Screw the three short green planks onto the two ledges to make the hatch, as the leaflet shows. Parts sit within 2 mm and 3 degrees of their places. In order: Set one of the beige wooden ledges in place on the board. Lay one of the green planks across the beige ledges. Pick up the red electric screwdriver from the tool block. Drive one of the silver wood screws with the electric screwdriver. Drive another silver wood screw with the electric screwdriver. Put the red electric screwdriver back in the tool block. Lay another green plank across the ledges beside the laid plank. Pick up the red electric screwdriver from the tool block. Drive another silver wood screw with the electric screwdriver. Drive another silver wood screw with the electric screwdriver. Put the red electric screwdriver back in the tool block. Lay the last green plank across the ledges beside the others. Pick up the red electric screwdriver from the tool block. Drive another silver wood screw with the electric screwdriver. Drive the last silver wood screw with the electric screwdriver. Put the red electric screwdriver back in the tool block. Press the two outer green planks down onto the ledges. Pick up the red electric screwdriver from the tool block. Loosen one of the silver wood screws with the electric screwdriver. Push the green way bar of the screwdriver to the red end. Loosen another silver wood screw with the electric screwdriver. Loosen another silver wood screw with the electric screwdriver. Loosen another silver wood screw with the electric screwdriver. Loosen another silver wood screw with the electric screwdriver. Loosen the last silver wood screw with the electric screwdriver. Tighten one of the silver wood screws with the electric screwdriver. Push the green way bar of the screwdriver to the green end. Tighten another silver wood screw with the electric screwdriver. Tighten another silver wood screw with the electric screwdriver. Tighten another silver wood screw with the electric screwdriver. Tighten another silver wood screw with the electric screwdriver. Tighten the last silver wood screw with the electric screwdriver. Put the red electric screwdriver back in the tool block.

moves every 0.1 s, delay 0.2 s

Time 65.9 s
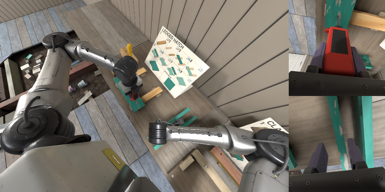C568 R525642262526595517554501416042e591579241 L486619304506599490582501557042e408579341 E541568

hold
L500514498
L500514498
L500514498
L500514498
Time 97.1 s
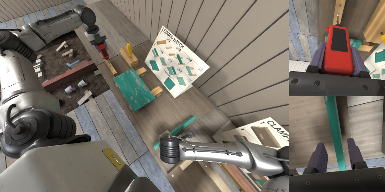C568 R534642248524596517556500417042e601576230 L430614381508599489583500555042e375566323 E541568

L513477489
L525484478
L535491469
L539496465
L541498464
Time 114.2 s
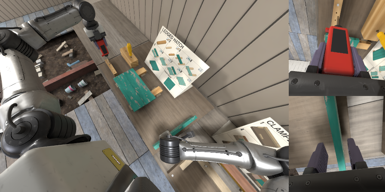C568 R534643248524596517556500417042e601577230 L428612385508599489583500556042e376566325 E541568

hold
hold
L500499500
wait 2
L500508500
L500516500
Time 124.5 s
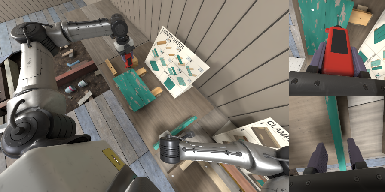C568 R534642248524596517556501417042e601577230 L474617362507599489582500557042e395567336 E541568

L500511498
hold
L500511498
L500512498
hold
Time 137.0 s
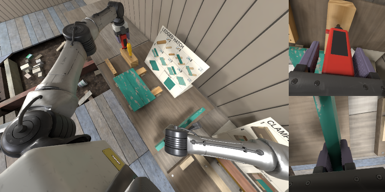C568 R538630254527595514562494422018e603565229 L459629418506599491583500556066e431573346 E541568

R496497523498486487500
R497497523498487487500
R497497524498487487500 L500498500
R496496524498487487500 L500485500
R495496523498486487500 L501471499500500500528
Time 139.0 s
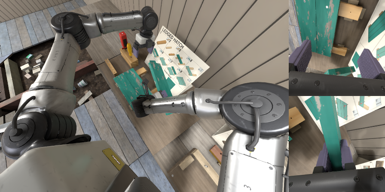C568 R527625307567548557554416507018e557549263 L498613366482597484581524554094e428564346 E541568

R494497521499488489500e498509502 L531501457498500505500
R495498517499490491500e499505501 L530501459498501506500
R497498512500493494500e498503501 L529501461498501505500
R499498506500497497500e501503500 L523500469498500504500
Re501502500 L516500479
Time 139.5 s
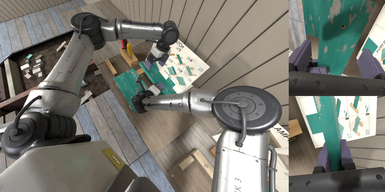C568 R524623318561537570532408521018e556555264 L517614341471594480578535552094e449564345 E541568

L508500490499500501500
L502500497
R500500500502500500500 L500500500500500500500
hold
hold
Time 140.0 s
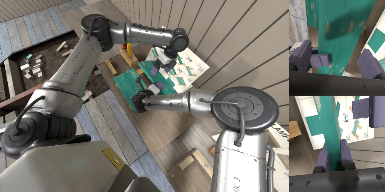C568 R524623319561536571531407521018e556556264 L521614335469593479577538552094e454565344 E541568

L498510498
L496519496
L494519496
L495514497
L496512498
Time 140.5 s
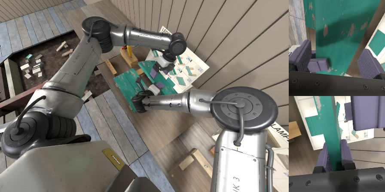C568 R524623319561536571531407520018e556556264 L520620334469593479577538551094e453568345 E541568

L496512498
L496511498
L497510498
L498506499
hold
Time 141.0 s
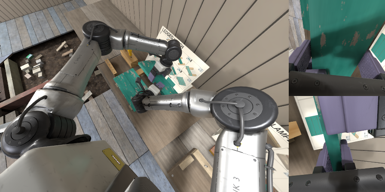C568 R524623319561536571531407520018e556556264 L518626332469593479577537552094e451571345 E541568

hold
L501500500500500500487
hold
hold
hold
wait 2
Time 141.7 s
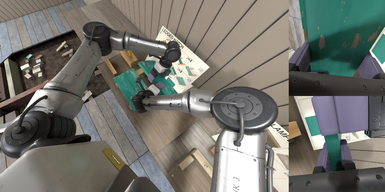C568 R524623319561536571531407520018e556556264 L518627332469593479577538552090e451571345 E541568

hold
hold
R500499500500500500518
hold
hold
hold
R500500500
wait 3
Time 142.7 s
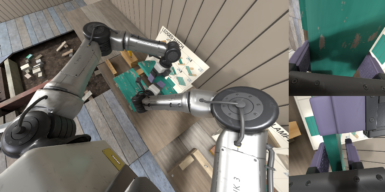C568 R524623319561536571531407520036e556556264 L518627332469593479577537552090e451572345 E541568

R495497495e504505499
R486492485e505509499
R483490477500502503540e504508499
R484492473501505507540
R491496475502509510540 L496500507501500499500
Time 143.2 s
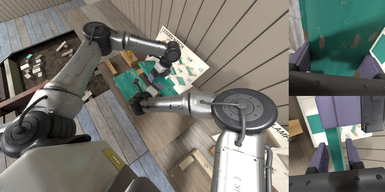C568 R519620313561537570533408520036e558558264 L518626332469593479577537552090e451571345 E541568

R500500481502511513540 L489502520501500498500
R505504487502512514540 L484511530502500496500e479499503
R506505488502512514540e513514495 L485524534505500492500
R506505487502512514540e509501496 L488534533508500488500
R506505487503512514500e506491496 L492540531510499485500e472519499
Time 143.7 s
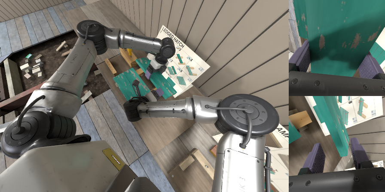C568 R519620302563550559557418508063e564565262 L512632343475595483579530553090e443571346 E541568

R505507488502512515500e506489497 L494541528510499486500e475523498
R505505487502512515500e506485496 L495538523508500487500e482517498
R505504487502512514500e506485496 L498533517506500490500
R506504488502512514500e510494494 L499530509503500495500
R506505488502512514500e515500492 L500526503501500498500
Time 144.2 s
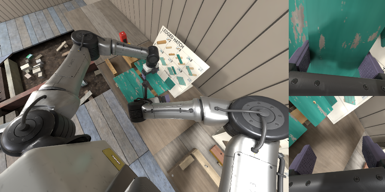C568 R522623295559565548577437490094e567559260 L508653357498600499583502556090e433581345 E541568

R505505487502511515500e513495492 L501523500
R504505487502511515500 L501515500
R504504488502512514500 L500506501
R505505488502512514500
R505505488502512514500
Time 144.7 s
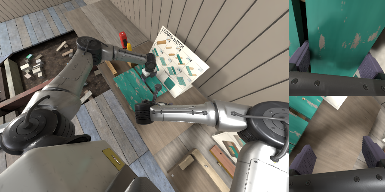C568 R524626289550577539586459471094e574559256 L508664358500600500583500556090e434586344 E541568

R505505488502512514500
R504504488502512515500
R504504488502511515500
R504504488502511514500
R504505488502512514500
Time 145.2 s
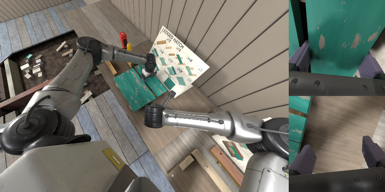C568 R527628281533589532585487449094e588568246 L508664358500600500583500556090e434586344 E541568

R503504489503512514500
R504504489503512514500
R504504488502512514500
R504504488502511514500
R503504489502511514500
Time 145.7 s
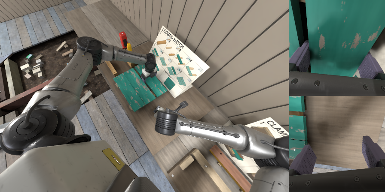C568 R529631275516594530571511430094e598577234 L508664358500600500583500556090e434586344 E541568

R503503491502509512500
R503502494501507509500
R501501496501504506500
R500501499500502502500
hold
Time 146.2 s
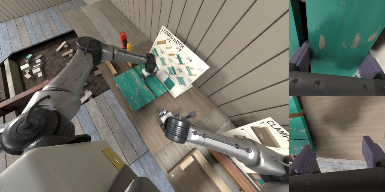C568 R530632270502595532556525421094e604583224 L508664358500600500583500556090e434586344 E541568

R500500501500500500500
hold
hold
hold
L500498500
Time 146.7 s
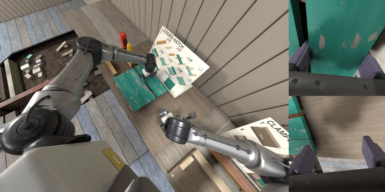C568 R530632270502595531556525421094e604583224 L508664358500600500583500556090e434586344 E541568

L501498500
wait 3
L500500501
L500502501501500499500
L501503501
L500502500500500500510
hold
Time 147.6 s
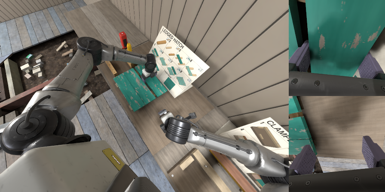C568 R530632270502595531556525421094e604583224 L509665358501600500583499556090e434587344 E541568

hold
hold
hold
hold
hold
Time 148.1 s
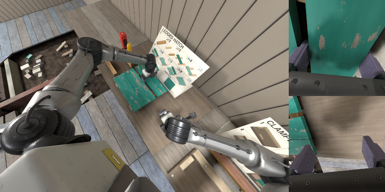C568 R530632270502595531556525421094e604583224 L509665358500600500583500556094e435587344 E541568

L501498498498500503500
L503495496495500507500
L506492495494500509500
L506491494494500509500
L503493495495500508500
L501496496496500506500
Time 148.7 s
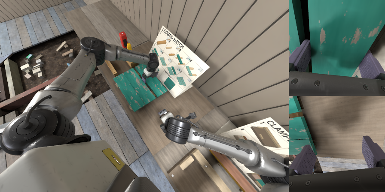C568 R530632270502595531556525421094e604583224 L510663356492599494582510556094e439586344 E541568

L498498497
L497499497
L495500497
L495501497
L495501497
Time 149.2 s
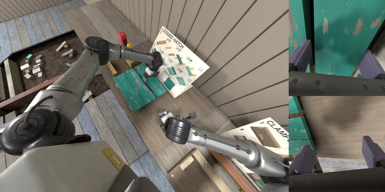C568 R530632271502595531556525421094e604583223 L510661354483598489581520555094e443586344 E541568

L495501497
L496500498
hold
hold
hold
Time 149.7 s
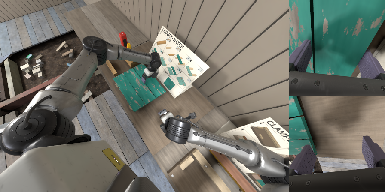C568 R530632271502595531556525421094e604583223 L508661353484598489581520555094e441586344 E541568

hold
hold
L500501499
hold
L500501500
hold
